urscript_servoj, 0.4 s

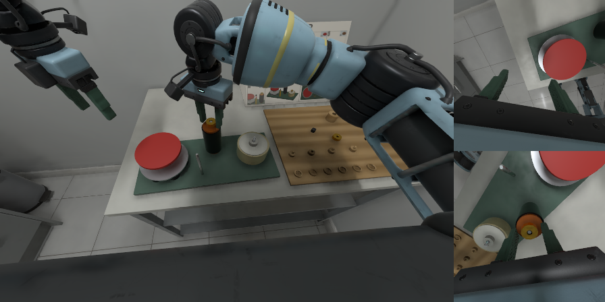R joints 123 7 -81 79 -89 100 104, 527 14 150, 0 0 -100, 53 85 0, 42. L joints 134 50 -84 99 -78 105 -157, 509 274 223, 0 0 -100, -47 -88 0, 76. Torso joints 358. Base. Head -5 54. Camera 203 -6 449, 58 -5 -81, -8 -100 0
servoj([2.1424, 0.1272, -1.4119, 1.3815, -1.5610, 1.7415, 1.8156]) # right
rq_move(157) # right
servoj([2.3405, 0.8689, -1.4663, 1.7353, -1.3671, 1.8280, -2.7328]) # left
rq_move(78) # left
set_torso([0.358])
set_base([0.000, 0.000, 0.0000])
set_head([-0.0804, 0.9492])

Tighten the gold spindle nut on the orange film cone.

servoj([2.1411, 0.1264, -1.4100, 1.3816, -1.5642, 1.7441, 1.3185]) # right
